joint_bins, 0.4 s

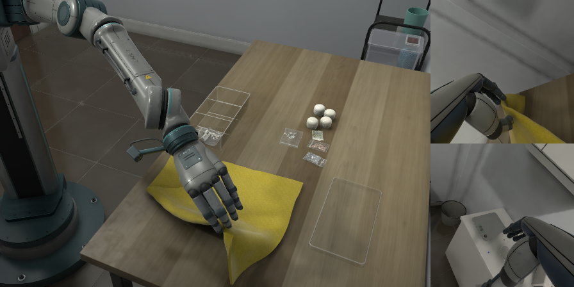R joints 154 18 65 87 84 99 -141, 499 0 353, 0 0 -100, 98 -17 0, 93, tips 15 -10 122, 21 103 119, 4 105 123, -13 105 119, -28 101 98. L joints 108 36 17 33 -23 -12 -22, 776 576 96, 36 40 -84, -91 -3 -40, 32, tips 15 -27 122, 21 -74 123, 4 -75 123, -13 -69 120, -28 -70 108. Torso joints 633. Camera 1244 466 658, -75 17 -63, 21 98 1

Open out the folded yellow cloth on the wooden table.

128 128 128 128 128 128 128 255 128 128 128 128 128 128 128 128 128 128 128 128 128 128 128 178 160 137 172 122 84 97 7 128 120 126 128 134 128 128 132 128 128 130 128 128 130 128 128
